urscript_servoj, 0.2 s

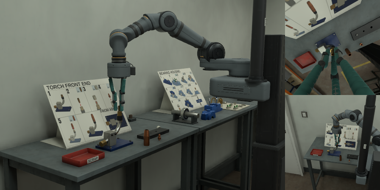R joints -14 -47 53 65 -20 73 -154, 444 448 1017, -1 0 -100, 25 -97 0, 19. Torso joints 872. Base. Camera -574 1620 1306, 60 -79 -15, -80 -61 0
servoj([-0.2424, -0.8127, 0.9304, 1.1401, -0.3483, 1.2664, -2.6950])
rq_move(218)
set_torso([0.872])
set_base([0.000, 0.000, 0.0000])

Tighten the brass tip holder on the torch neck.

servoj([-0.2434, -0.8119, 0.9314, 1.1389, -0.3488, 1.2672, -2.6948])
rq_move(255)
